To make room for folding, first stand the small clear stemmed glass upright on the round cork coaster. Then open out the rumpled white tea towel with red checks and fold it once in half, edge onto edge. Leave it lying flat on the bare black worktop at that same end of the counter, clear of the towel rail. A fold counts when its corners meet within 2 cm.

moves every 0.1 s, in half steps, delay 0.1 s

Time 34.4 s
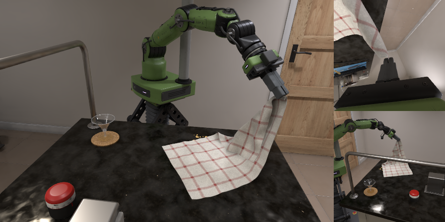C525 R581552392541564436591478536002e520507483

R496534499
R493554494502500500500
R492570492503500503500
R492576492
R493574494501502502500
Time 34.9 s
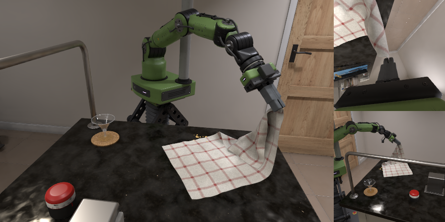C525 R580563390541566437591478535002e520512481

R493566496501502502500
R492560498501500502500
R492556500501500502500
R491554502
R493552502501500502500
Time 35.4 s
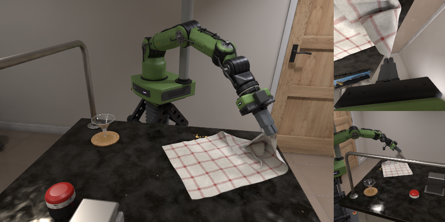C525 R579582388538568437592480534002e521521477

R493552502
R495546503501500502500
R495538503
R497518503
hold
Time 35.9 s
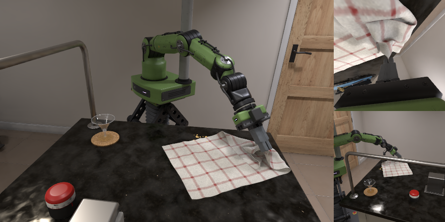C525 R577595388537569438592481534002e522529475

hold
R499498504
hold
R500498502500500500524
hold
